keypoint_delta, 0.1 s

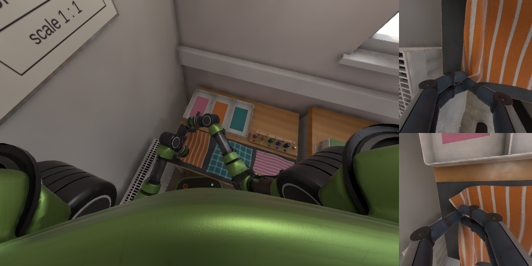R -62 808 385, -25 96 10, 93 27 -26, 0, tips 0 -16 144, 12 -3 145, -12 -3 145. L -130 806 217, -27 96 11, 90 29 -33, 0, tips 0 4 142, 12 -7 144, -12 -6 144. Base. Head -3 66. Camera 877, 0 91 41, 100 0 0

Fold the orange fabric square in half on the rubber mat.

R507498499495498501495499501t500502499i500498499m500499500 L506497499497499500497499500t500486492i500512494m500511494 B500500500 E500499
